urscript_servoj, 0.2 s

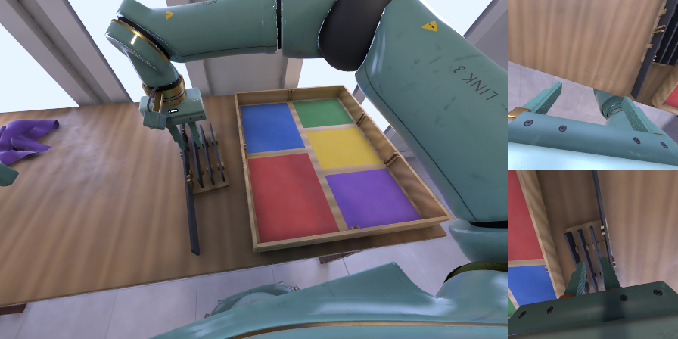R joints 120 -3 -103 73 -100 99 -141, 522 64 142, -1 -1 -100, -5 100 -1, 28. L joints 15 133 17 124 162 -93 64, 380 313 277, 0 0 -100, 0 -100 0, 110. Torso joints 209. Base. Head -14 55. Camera 195 -17 450, 55 -14 -82, -24 -97 0
servoj([2.0932, -0.0487, -1.8057, 1.2665, -1.7539, 1.7251, -2.4605]) # right
rq_move(190) # right
servoj([0.2545, 2.3260, 0.2905, 2.1696, 2.8331, -1.6244, 1.1117]) # left
rq_move(0) # left
set_torso([0.209])
set_base([0.000, 0.000, 0.0000])
set_head([-0.2449, 0.9611])

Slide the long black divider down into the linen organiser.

servoj([2.0328, -0.1542, -1.8273, 1.1198, -1.7668, 1.6923, -2.4890]) # right
servoj([0.2548, 2.3252, 0.2901, 2.1696, 2.8337, -1.6247, 1.1114]) # left
set_base([0.000, 0.000, -0.0001])
